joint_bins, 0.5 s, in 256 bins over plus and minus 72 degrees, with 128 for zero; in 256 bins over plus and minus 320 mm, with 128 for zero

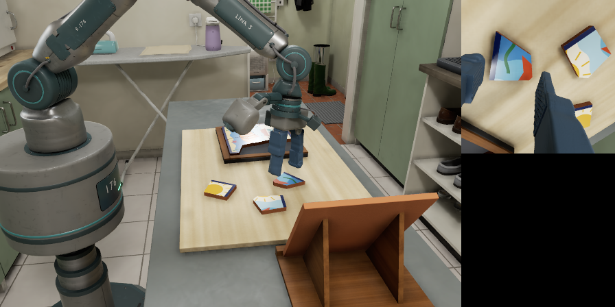R joints 5 44 85 -10 58 -138, 631 -93 920, -11 -14 -98, -65 -74 18, 62. Torso joints 178. Base. Camera 627 -900 1355, -12 89 -44, 99 12 -2

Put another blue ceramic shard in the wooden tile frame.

128 130 129 128 125 129 175 128 128 128 128
